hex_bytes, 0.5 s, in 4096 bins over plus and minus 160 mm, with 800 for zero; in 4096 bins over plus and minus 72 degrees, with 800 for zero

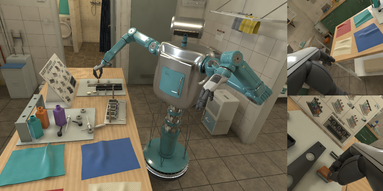R -355 685 1475, 0 100 0, -98 0 -20, 0, tips 15 39 124, 20 52 126, 4 53 125. L 317 408 690, 0 100 0, 71 0 70, 96, tips 15 12 123, 21 -106 124, 4 -106 125. Base. Camera 740, 4 49 87, 100 -8 0

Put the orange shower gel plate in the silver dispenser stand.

91A7CA4FC7FD7FE811FFF800800800800800800800800800800800800800800800000800800800800800800800800800800800800
